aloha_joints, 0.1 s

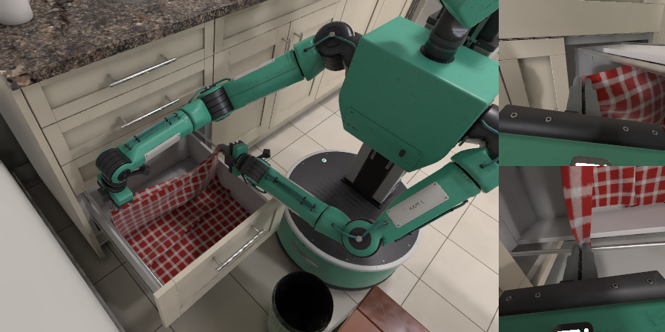R joints 49 33 -36 56 39 -86 5, 736 -466 436, 12 -14 -98, 0 99 -14, 2. L joints 42 -14 -93 70 77 -15 43, 326 -429 450, -12 -94 -32, 22 29 -93, 2. Torso joints 297. Camera 911 163 1353, -51 -40 -76, -71 70 11
[0.738, -0.245, -1.627, 1.229, 1.347, -0.267, 0.756, 0.02, 0.863, 0.578, -0.632, 0.973, 0.674, -1.493, 0.094, 0.02, 0.297]

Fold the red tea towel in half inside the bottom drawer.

[0.731, -0.254, -1.660, 1.186, 1.359, -0.245, 0.660, 0.00, 0.818, 0.582, -0.644, 0.995, 0.641, -1.407, 0.084, 0.00, 0.298]
